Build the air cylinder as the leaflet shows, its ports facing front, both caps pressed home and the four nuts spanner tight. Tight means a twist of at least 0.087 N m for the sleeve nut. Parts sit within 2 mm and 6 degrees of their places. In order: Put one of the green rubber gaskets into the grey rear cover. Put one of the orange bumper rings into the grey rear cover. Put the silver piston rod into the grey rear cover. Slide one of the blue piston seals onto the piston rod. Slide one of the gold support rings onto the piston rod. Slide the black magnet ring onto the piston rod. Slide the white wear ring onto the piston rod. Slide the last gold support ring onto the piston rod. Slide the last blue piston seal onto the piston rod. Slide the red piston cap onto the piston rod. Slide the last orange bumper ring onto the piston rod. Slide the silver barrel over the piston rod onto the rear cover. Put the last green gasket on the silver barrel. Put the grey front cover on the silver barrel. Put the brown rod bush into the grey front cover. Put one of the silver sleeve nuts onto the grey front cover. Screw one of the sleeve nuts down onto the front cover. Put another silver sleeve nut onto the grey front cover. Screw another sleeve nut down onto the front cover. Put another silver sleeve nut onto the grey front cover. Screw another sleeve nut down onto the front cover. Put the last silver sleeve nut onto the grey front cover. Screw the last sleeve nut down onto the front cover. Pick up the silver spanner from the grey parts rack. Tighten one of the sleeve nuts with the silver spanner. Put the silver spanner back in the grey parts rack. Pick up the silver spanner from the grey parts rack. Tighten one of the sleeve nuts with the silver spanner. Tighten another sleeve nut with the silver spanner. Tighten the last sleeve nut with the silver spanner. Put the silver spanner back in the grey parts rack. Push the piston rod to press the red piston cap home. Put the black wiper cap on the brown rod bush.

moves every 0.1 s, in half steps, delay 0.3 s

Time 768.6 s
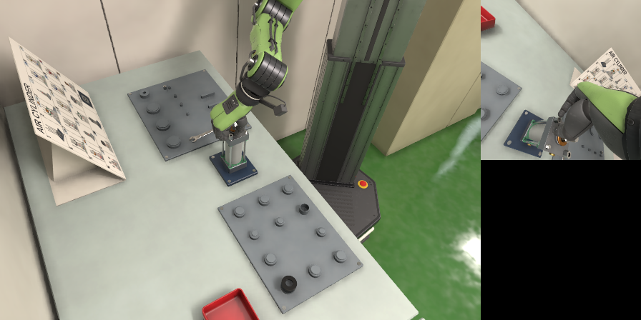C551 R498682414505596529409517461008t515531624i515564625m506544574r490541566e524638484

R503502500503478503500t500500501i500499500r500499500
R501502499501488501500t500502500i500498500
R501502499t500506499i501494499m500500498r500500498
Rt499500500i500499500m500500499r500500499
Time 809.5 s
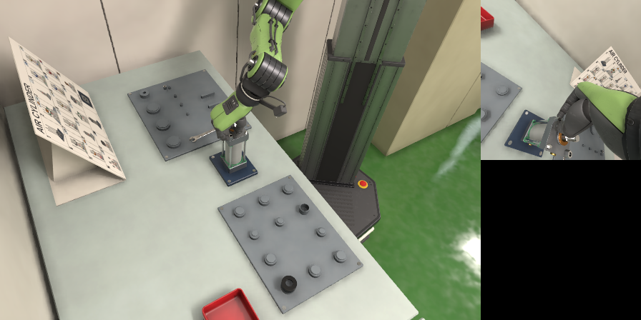C551 R498683414509596527406517470000t516537623i516558625m507544565r490542557e524638483

R499502501500534500500t501507498m500501499
R499502501501534499500
R499500501503534500500
R500500500501528501500i501493498
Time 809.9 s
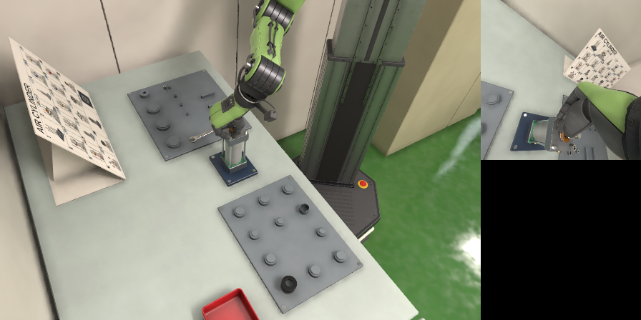C551 R498682414517596522402518497000t515540622i517555624m507545563r490543556e525637478

R500502500501522501500r500501500
R501500501501514501500t501503499i501497499
Rt501500500i500501500r500499500
R500502500t500498500i500502500r500499500
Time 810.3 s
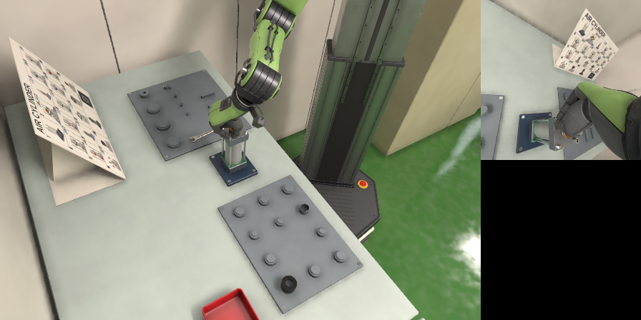C551 R498682414521596519403518519000t515540623i517555624m507545563r490543556e525637473

Rt500495500i499503500m500500501
Rt500496500i499503500m500499502r500500502
Rt500496500m500499504r500499504
R501502501500500500500t500497501i499502501m500499505r500499505
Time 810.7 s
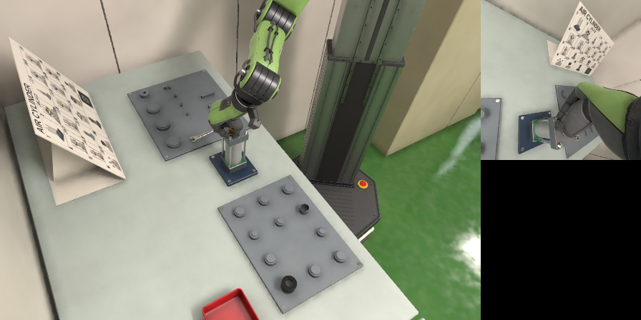C551 R498682414522596518404518523000t515538623i517557624m507545563r490542556e525637473

Rt500497501i499502501m499499505r500499504
hold
Ri500502500r500499502
Rm500500501
